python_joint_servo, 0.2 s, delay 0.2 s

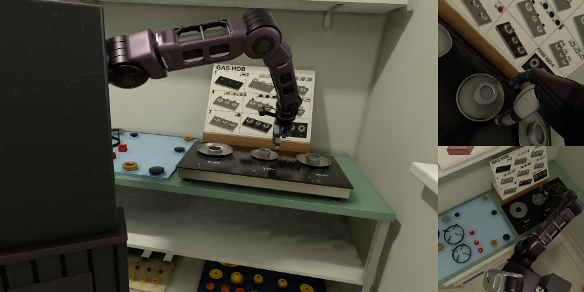R joints 46 118 -102 81 -3 19 112, 161 -666 110, -1 -1 -100, 86 -51 -1, 67, tips 13 0 104, 20 79 105, 5 79 105, -8 34 55, -18 33 50. Torso joints 715. Base. Camera -631 -112 417, 87 -37 -33, -37 -93 6
arm.servo_j([0.804, 2.067, -1.783, 1.414, -0.054, 0.324, 1.947])
arm.gripper.move(0.067)
arm.move_thumb(0.013, 0.000, 0.104)
arm.move_index(0.020, 0.079, 0.105)
arm.move_middle(0.005, 0.079, 0.105)
arm.move_ring(-0.008, 0.034, 0.055)
arm.move_little(-0.018, 0.033, 0.050)
torso.move(0.715)
base.move(0.000, 0.000, 0.000)

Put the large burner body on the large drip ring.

arm.servo_j([0.817, 2.055, -1.795, 1.388, -0.051, 0.339, 1.943])
arm.move_thumb(0.013, -0.001, 0.104)
arm.move_middle(0.005, 0.080, 0.105)
base.move(0.033, 0.051, 0.001)
